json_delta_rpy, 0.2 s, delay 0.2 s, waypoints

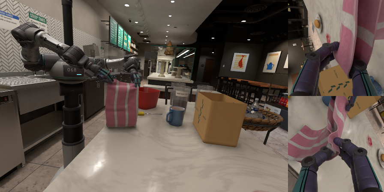R 467 77 1100, 42 73 -54, 76 4 65, 0, tips 0 -6 97, 8 2 97, -8 1 98. L 514 187 1084, 82 -28 -51, -48 16 -86, 0, tips 0 2 98, 8 0 97, -8 -1 97. Camera 1007 -164 1176, -76 61 -22, 61 79 8

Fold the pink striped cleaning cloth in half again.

{"right": {"position": {"x": -31.0, "y": 14.5, "z": 25.6}, "rotation": {"roll": 7.8, "pitch": 7.4, "yaw": 0.0}, "thumb": {"thumb_x": 0.0, "thumb_y": 19.0, "thumb_z": -11.4}, "index": {"index_x": 0.0, "index_y": -15.0, "index_z": -8.2}, "middle": {"middle_x": 0.0, "middle_y": -16.5, "middle_z": -9.6}}, "left": {"position": {"x": -31.1, "y": 14.9, "z": 24.8}, "rotation": {"roll": 0.0, "pitch": 0.1, "yaw": -0.1}, "thumb": {"thumb_x": 0.0, "thumb_y": -20.3, "thumb_z": -13.3}, "index": {"index_x": 0.0, "index_y": 14.5, "index_z": -8.2}, "middle": {"middle_x": 0.0, "middle_y": 13.4, "middle_z": -7.8}}}
